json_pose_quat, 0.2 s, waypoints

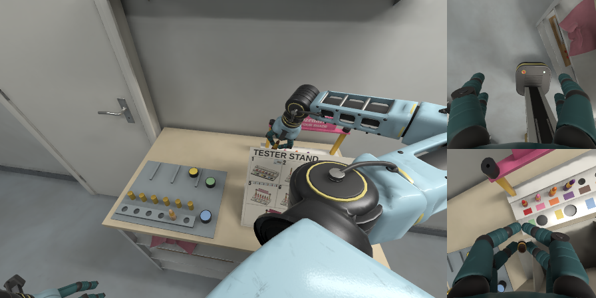R 260 -575 223, 23 -27 -93, -97 -18 -18, 0, tips 19 -8 129, 19 8 129, -19 14 131, -19 -13 131. L 383 149 119, 0 0 -100, 0 -100 0, 112, tips 19 66 131, 19 -66 131, -19 -66 131, -19 66 131. Base. Head -50 45. Camera 104 -64 667, 45 -55 -70, -77 -64 0
{"right": {"position": [0.260, -0.575, 0.223], "rotation": [0.030, 0.748, -0.639, 0.179], "gripper": 0.000, "thumb": [0.019, -0.008, 0.129], "index": [0.019, 0.008, 0.129], "middle": [-0.019, 0.014, 0.131], "ring": [-0.019, -0.013, 0.131]}, "left": {"position": [0.383, 0.149, 0.119], "rotation": [0.000, -1.000, 0.000, 0.001], "gripper": 0.112, "thumb": [0.019, 0.066, 0.131], "index": [0.019, -0.066, 0.131], "middle": [-0.019, -0.066, 0.131], "ring": [-0.019, 0.066, 0.131]}, "base": [0.000, 0.000, 0.000], "head": [-0.880, 0.778]}

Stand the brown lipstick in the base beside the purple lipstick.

{"right": {"position": [0.174, -0.659, 0.183], "rotation": [0.147, 0.672, -0.705, 0.173], "middle": [-0.019, 0.007, 0.128], "ring": [-0.019, -0.006, 0.128]}, "left": {"position": [0.383, 0.150, 0.119]}, "base": [0.000, 0.000, -0.001], "head": [-0.892, 0.779]}
